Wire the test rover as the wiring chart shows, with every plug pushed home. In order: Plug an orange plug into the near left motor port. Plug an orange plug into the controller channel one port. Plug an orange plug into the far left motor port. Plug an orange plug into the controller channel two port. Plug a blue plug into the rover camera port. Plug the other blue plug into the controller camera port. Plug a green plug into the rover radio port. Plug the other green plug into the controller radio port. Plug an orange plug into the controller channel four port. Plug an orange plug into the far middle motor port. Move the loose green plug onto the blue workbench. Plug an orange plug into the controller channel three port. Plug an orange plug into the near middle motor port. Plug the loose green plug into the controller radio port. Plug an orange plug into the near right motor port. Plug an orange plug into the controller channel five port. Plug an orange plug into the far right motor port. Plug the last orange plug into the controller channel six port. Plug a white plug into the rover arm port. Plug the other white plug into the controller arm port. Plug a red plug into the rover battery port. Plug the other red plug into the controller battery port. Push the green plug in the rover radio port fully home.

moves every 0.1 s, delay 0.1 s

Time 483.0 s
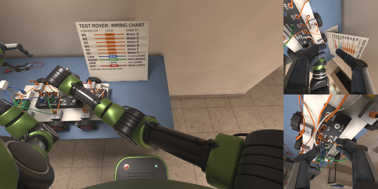C560 R394659346471596499550515415027t500478646i512521647m488521647e492620286 L373614359531580551524442577025t500521646i512480647m488479646e401639278 E499560

R526455500502504501500
R544462501504509502500
R560473502506513503500
R572486502508516503500
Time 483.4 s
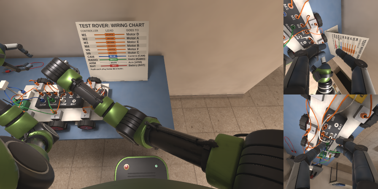C560 R402646347469595504545518413027t500478646i512521647m488521647e498627284 L374614359532580551524442577025t500521646i512480647m488479646e401639278 E499560

R580494502509519503500
R585499502509520503500
R587501502509521503500
R589504503510521503500
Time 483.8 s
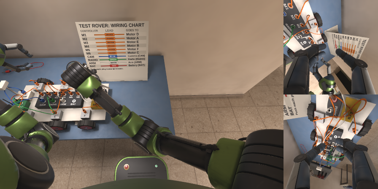C560 R423643348467593517529527408027t500478646i512521647m488521647e509638278 L373614359532580551524442577025t500521646i512480647m488479646e401639278 E499560

R590506505510521504500
R590509505510522504500
R589511504510522504500
R587511503510521503500
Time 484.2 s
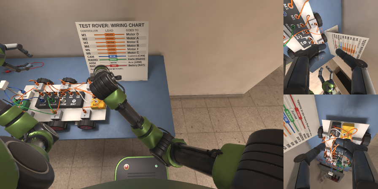C560 R455645350470588536502539408027t500478646i512521647m488521647e531651266 L373614359532580551524442577025t500521646i512480647m488479646e401639278 E499560

R586510503510521503500
R586509503509520503500
R586510504509519503500
R587510505508517502500
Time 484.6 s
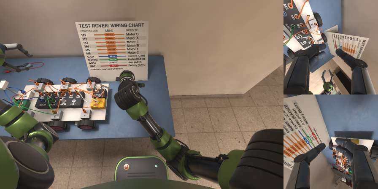C560 R479648352475583550483547413027t500478646i512521647m488521647e543655257 L373614359531580551524442577025t500521646i512480647m488479646e400639278 E499560

R586509505508515502500
R586508504507514502500
R586508503507513502500
R587509503506512502500
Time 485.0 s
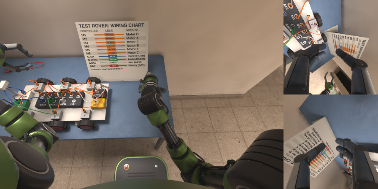C560 R506651354482578560467553422027t500478646i512521647m488521647e556657244 L373614359531580551524442577025t500521646i512480647m488479646e400639278 E499560

R587509504505510501500
R586509504504509501500
R584509504504508501500
R581509505504507501500
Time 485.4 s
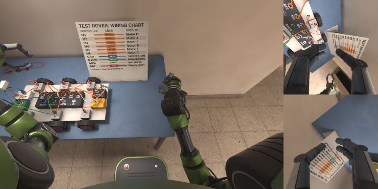C560 R537654356489574567456557430027t500478646i512521647m488521647e559655228 L373614359531580551524442577025t500521646i512480647m488479646e400639278 E499560

R577509505503506501500
R567508504502505500500
R555507503
R536504501
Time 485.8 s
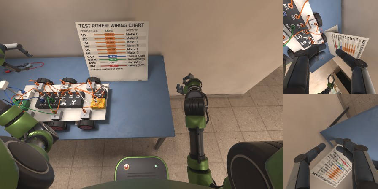C560 R559657357491572569452558434027t500478646i512521647m488521647e554655225 L373614359531580551524442577025t500521646i512480647m488479646e400638278 E499560

R519501500501501500500
R507500499501501500500
hold
hold
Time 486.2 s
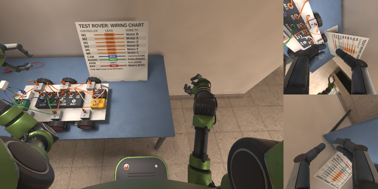C560 R568658358493571570451558436027t500478646i512521647m488521647e552655226 L373614359531580551524442577025t500521646i512480647m488479646e400638278 E499560

hold
B500501500
B502505500
B504512500
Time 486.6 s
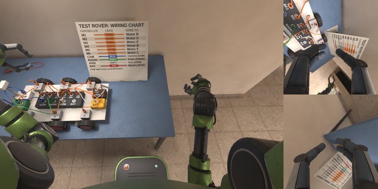C560 R567658358493571570450559436027t500478646i512521647m488521647e552655226 L373614359531580551524442577025t500521646i512480647m488479646e400638278 E499560

B506519500
B507525501
B510531501
B512538501
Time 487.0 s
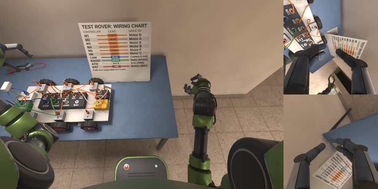C560 R567658358493571570450558436027t500478646i512521647m488521647e551655226 L373614359531580551524442577025t500521646i512480647m488479646e399638279 E498560

B513543501
B514548501
B516552501
B518557501
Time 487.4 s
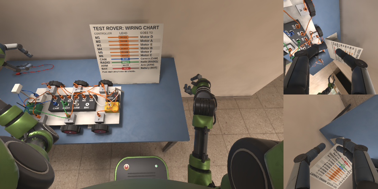C560 R567658358493571570450559436027t500478646i512521647m488521647e551655226 L373614359531580551524442577025t500521646i512480647m488479646e400638278 E499560

B519561502
B520565502
B521567502
B521569501
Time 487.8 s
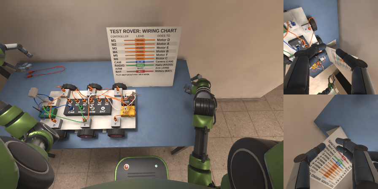C560 R567658358493571570450559436027t500478646i512521647m488521647e548655227 L373614359531580551524442577025t500521646i512480647m488479646e396638279 E499560

B521570501
B522571501
B522571502
B522571502
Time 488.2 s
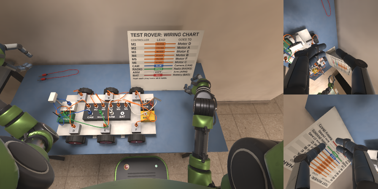C560 R567658358493571570450559436027t500478646i512521647m488521647e548655227 L373614359531580551524442577025t500521646i512480647m488479646e396638280 E499560

B521571502
B521569502
B521566501
B520563501
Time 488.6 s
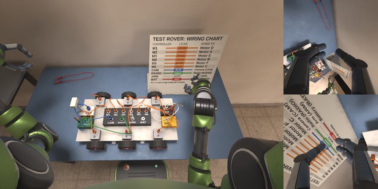C560 R568658358493571570451559436027t500478646i512521647m488521647e549655227 L373614359532580551524442577025t500521646i512480647m488479646e397638279 E499560

B518560501
B517556502
B516552501
B515547501
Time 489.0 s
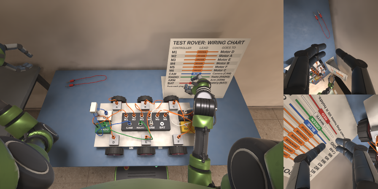C560 R568658357493571570451559436027t500478646i512521647m488521647e552655225 L373614359532580551524442577025t500521646i512480647m488479646e401639278 E499560

B513542501
B511536501
B509530501
B507523500
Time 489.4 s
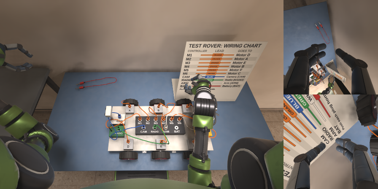C560 R568658357493571570451559436027t500478646i512521647m488521647e551655226 L373614359532580551524442577025t500521646i512480647m488479646e400639278 E499560

B505517500
B503510500
hold
hold
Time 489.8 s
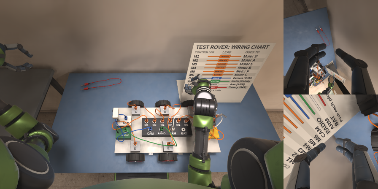C560 R568658357493571570451559436027t500478646i512521647m488521647e552655225 L373614359532580551524442577025t500521646i512480647m488479646e401639278 E499560

hold
hold
hold
L499501501t500501500i500499500
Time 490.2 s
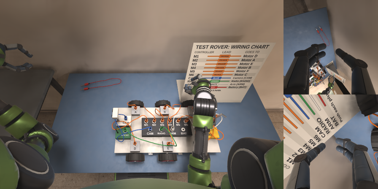C560 R567658358493571570450559436027t500478646i512521647m488521647e551655226 L373614359531580551524442577025t500521646i512480647m488479646e400639278 E499560

L500507509502500498500t500509500i500490500m500491500
L502516519505499495500t500513500i500487500m500487500
L503529533511496492500t500511500m500489500
L505539543518492491500
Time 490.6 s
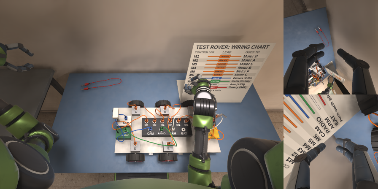C560 R568658358493571570451559436027t500478646i512521647m488521647e552655226 L373616362533579552523440576038t500528646i512473647m488473646e401639278 E499560

L506544546524486492500
L508544543527480494500
L509542536526474497500
L511539531524470499500
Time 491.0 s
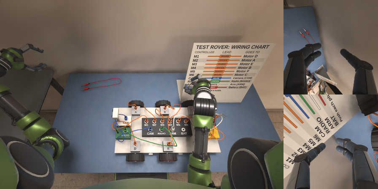C560 R568658358493571570450559436027t500478646i512521647m488521647e552655226 L374628376533562571509423563050t500534646i512467647m488467646e412646273 E499560

L512536526519468501500
L512533522514467501500
L511531519508467499500
L511529516504468496500
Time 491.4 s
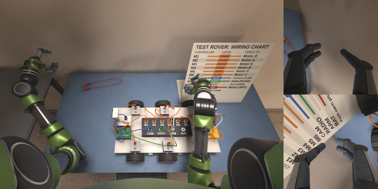C560 R567658358493571570450559436027t500478646i512521647m488521647e551655226 L377641388502542591488410542050t500534646i512467647m488467646e430654262 E499560

L510525512501472494500
L509518509501477493500
L507514506500482493500
L507513506499483493500
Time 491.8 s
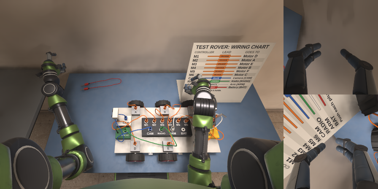C560 R567658358493571570450559436027t500478646i512521647m488521647e551655226 L379648392479541589473410535050t500534646i512467647m488467646e435655260 E499560

L510518507495479493500
L513521508490475495500
L516525508482474499500
L517525507475476503500
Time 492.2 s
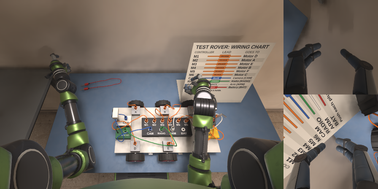C560 R567658358493571570450559436027t500478646i512521647m488521647e551655226 L382655395461548579458415530050t500534646i512467647m488467646e438654265 E499560

L517526505468480505500
L517524504463486505500
L516524502461492504500
L515523502459497504500
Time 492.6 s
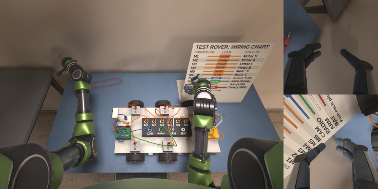C560 R567658358493571570450559436027t500478646i512521647m488521647e551655226 L386663396445564553454423545050t500534646i512467647m488467646e439652274 E499560

L515522501459502504500
L515521501460507504500
L515521500461511504500
L515522499462514504500
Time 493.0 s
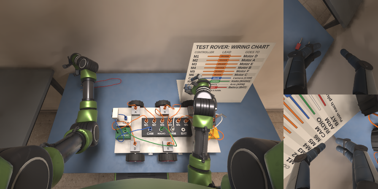C560 R567658358493571570450559436027t500478646i512521647m488521647e551655225 L391671396441578520457448574050t500534646i512467647m488467646e440647286 E499560

L514523498464517504500
L513525497465519503500
L513527497466522503500
L514530497467522502500
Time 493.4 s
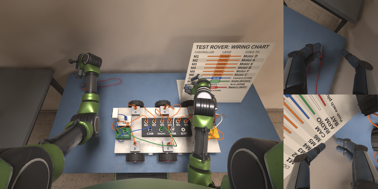C560 R567658357493571570450559436027t500478646i512521647m488521647e551655225 L395679395438578497473482595050t500534646i512467647m488467646e440642294 E499560

L513532496470520501500
L511532497474516500500
L506527497480510499500
L503519499486505499500
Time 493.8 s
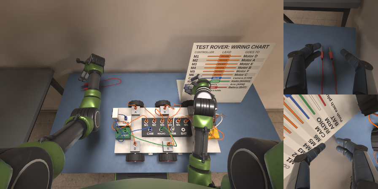C560 R567658357493571570450559436027t500478646i512521647m488521647e551655225 L400690394434573483497519598050t500534646i512467647m488467646e441638300 E499560

L501511499
L500506499
L500502498
hold
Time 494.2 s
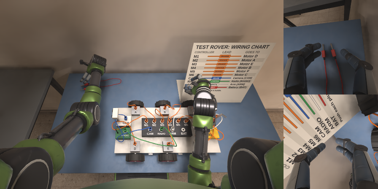C560 R567658357493571570450559436027t500478646i512521647m488521647e551655225 L400694394434572478500529596050t500534646i512467647m488467646e441635303 E499560

hold
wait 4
L499499499
hold
hold
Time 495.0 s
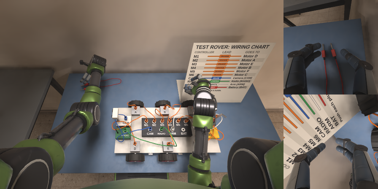C560 R567658357493571570450559436027t500478646i512521647m488521647e551655225 L400695393434572479500528596050t500534646i512467647m488467646e441636303 E499560

hold
L500500499t500499500i500501500
L500506499500499500500t500491500i500510500m500509500
L500513500500498500500t500488500i500512500m500512500
L500520500499497500500t500488500i500512500m500512500
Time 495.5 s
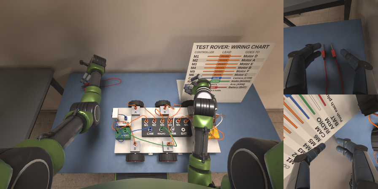C560 R567658357493571570450559436027t500478646i512521647m488521647e551655225 L400696394434572478499528596042t500530646i512471647m488471646e441635304 E499560

L500524500t500496499i500504499m500503500
L501524500500498500500t500487496i500510497m500509498
L501522500t500496499i500503499m500502499
L500517500t500490497i500508498m500508498
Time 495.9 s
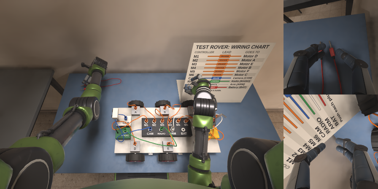C560 R567658357493571570450559436027t500478646i512521647m488521647e551655225 L400702394435572476497529596024t500521645i512480646m488479646e441631308 E499560

L500512499t500504502i500497501m500499501
L500507499t500505502
hold
L500501499i500498501
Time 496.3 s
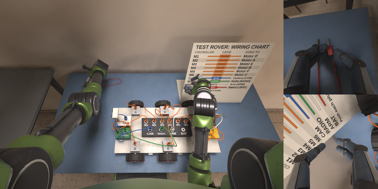C560 R567658357493571570450559436027t500478646i512521647m488521647e551655225 L400707394435572476496529596018t500518645i512482646m488482646e441628311 E499560

hold
Lt500503501
hold
Lt500498501i500504500m500503500
Lt500497501i500505500m500504500
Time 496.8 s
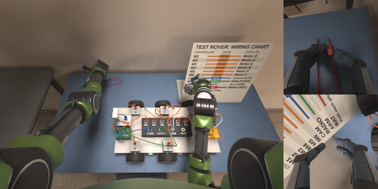C560 R567658358493571570450559436027t500478646i512521647m488521647e551655225 L400708394435572476496529596020t500518645i512480647m488481646e440628312 E499560

Lt500496500i500505500m500504500
Lt500495500i500505500m500504500
Lt500495500i500505500m500504500
Lt500496500i500505500m500504500
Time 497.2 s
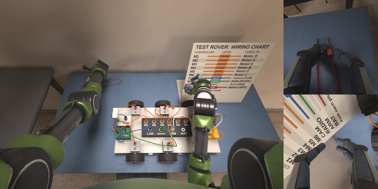C560 R567658357493571570450559436027t500478646i512521647m488521647e551655225 L400708394435572476496529596012t500514645i512485647m488485646e441628312 E499560

Lt500501500i500505500m500499500
Li500505500
Lt500501500i500505500
Lt500499500i500501500m500501500
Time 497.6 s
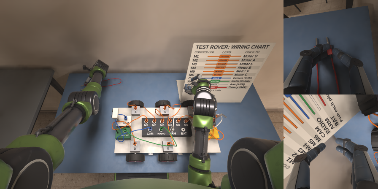C560 R567658357493571570450559436027t500478646i512521647m488521647e551655225 L400708394435572476496529596008t500513645i512491647m488485647e440628312 E499560

Lt500491497i500506497m500507498
Lt500484492i500511494m500513495
L500498498t500481490i500514493m500516493
L500496498i500510495m500517493
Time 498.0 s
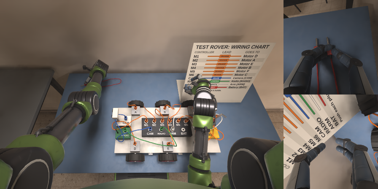C560 R567658357493571570450559436027t500478646i512521647m488521647e551655225 L400708394435572476496529596000t500508643i512499643m488485647e441628312 E499560

L500492498t500487494
L500485499t500493498i500501500m500514495
L500480499t500494498m500513495
L500477499
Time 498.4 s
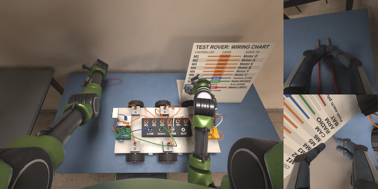C560 R567658357493571570450559436027t500478646i512521647m488521647e551655225 L400705394435572476496529596000t500508644i512500643m488485647e441629310 E499560

L501478498
L501485498
hold
hold
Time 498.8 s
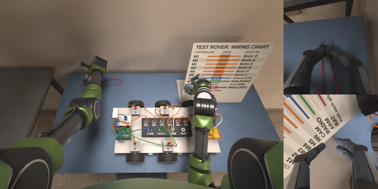C560 R567658357493571570450559436027t500478646i512521647m488521647e551655225 L400699394435572476496529596000t500509644i512500643m488485647e441632307 E499560

hold
hold
R505489498 L499486496502492496500
R512478498500501500500 L498472493504484493500
R529467498501505499500 L497452491507478492500
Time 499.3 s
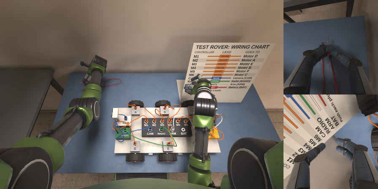C560 R568657357493571570450559436027t500478646i512521647m488521647e551655225 L400697394437573474493528596000t500509644i512500643m488485647e441632307 E499560

R545464498502509498500 L497438490508476494500
R560466497503514497500 L498425491508477498500t500490496i500504498m500516493
R570470496503518497500 L499417492508478500500t500488494i500506497m500518492
R576475493504521496500 L500412490508480502500t500485493i500507496m500520491
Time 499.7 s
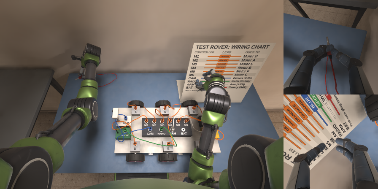C560 R585645357504569572444561444027t500478646i512521647m488521647e550656233 L399675391450580466468519593000t500508644i512500643m488486647e439632307 E499560

R580478491504523495500 L499410487509481503500t500483491i500509495m500522490
R581481487504524495500 L498410485509481503500t500481490i500510494m500524488
R581481484504526494500 L497411484510482503500t500481489i500511494m500525488
R579482480505527494500 L496413484510482503500
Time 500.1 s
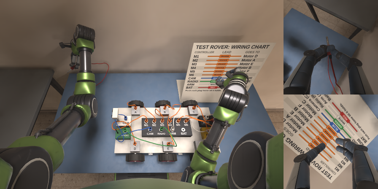C560 R611638354525565571435566462027t500478646i512521647m488521647e551657241 L399646387455583465449508586000t500507643i512502642m488485647e439629310 E499560

R578482476505528494500 L495414484511483503500t500481490
R576483471505527494500 L494415482513483503500
R574484467505527494500 L494414480515484503500
R571484464505526494500 L494414480517485503500
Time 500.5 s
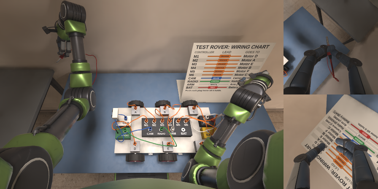C560 R633633347546560565432571483027t500478646i512521647m488521647e554657245 L397623382459586469436497577000t500507643i512502642m488485647e438625314 E499560

R569483461505525495500 L496415481518485502500
R567483457504524495500 L496417485520487502500
R566483453504522496500 L497418488522488501500t500482491i500509495m500526487
R564484449503521496500 L498418492524490501500t500484492i500507496m500524488
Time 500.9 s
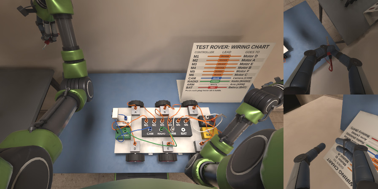C560 R656628334565554553434575505027t500478646i512521647m488521647e558657251 L396596377461590481425481563000t500507643i512502642m488485647e436616321 E499560

R563485446503519496500 L500418495525491500500t500487494i500506497m500522490
R560485443503517496500 L502418496526493500500t500492497i500501499m500518492
R558484440503516496500 L503418497528494499500t500496499i500499501m500515494
R555483437502514497500 L502419497529496499500
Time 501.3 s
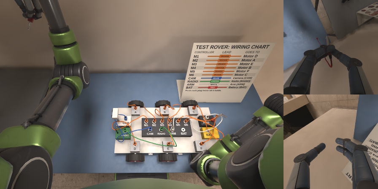C560 R676623317577550541439577520027t500478646i512521647m488521647e564656254 L396570376462592503420465548000t500508644i512501643m488486647e435603328 E499560

R553484434502513497500 L501419497529497500500t500494498
R550484432502511498500 L498420497529498500500
R547486431502510498500 L497420497529499501500
R543486429501508498500 L497423498528500501500
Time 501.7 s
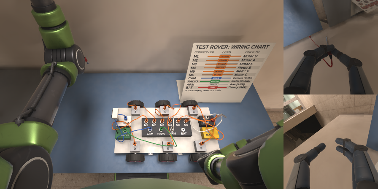C560 R695618293583547530445578531027t500478646i512521647m488521647e574654254 L396540377462586535418451529000t500509645i512501643m488486646e434585334 E499560

R539487427501507498500 L498427498526501502500
R536485426501507498500 L498439499522502502500
R533485428501506499500 L498452499518502502500
R528486436501505499500 L498470499
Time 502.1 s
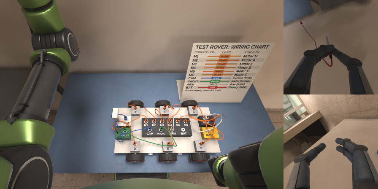C560 R707614273586545525448578535027t500478646i512521647m488521647e580653252 L396521378461574554419444518000t500510645i512501643m488486646e433575336 E499560

R522487448
R514491466500502499500 L499495499502500500500
hold
R501498493
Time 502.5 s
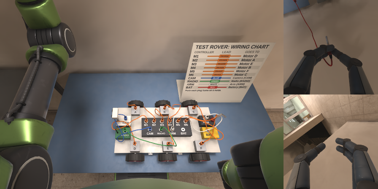C560 R714611257587545522450578538027t500478646i512521647m488521647e588651248 L396515378461570560419443514000t500510645i512501643m488486646e432572337 E499560

hold
hold
hold
hold
